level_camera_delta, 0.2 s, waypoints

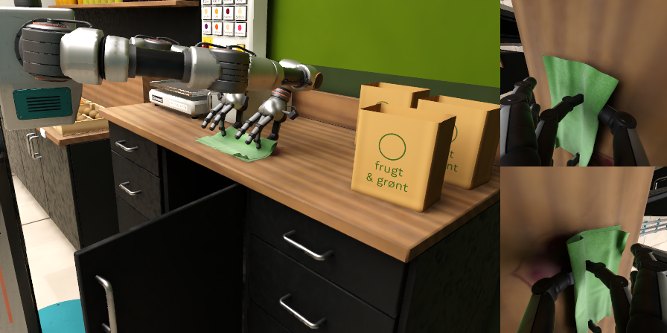R 42 357 1184, -35 90 -24, -68 -43 -60, 0, tips 0 -10 145, 23 78 145, 0 6 147, -23 82 144. L -74 357 1320, -29 91 -31, 71 42 57, 0, tips 0 11 145, 23 -78 145, 0 -6 148, -23 -77 145. Base. Camera 1264, 1 34 94, 100 -2 0

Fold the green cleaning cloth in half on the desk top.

R500498500502500498501t500495499i500513493m500503497r500512492 L500498500502500498500t500504498i500487493m500498496r500485491 B500500500
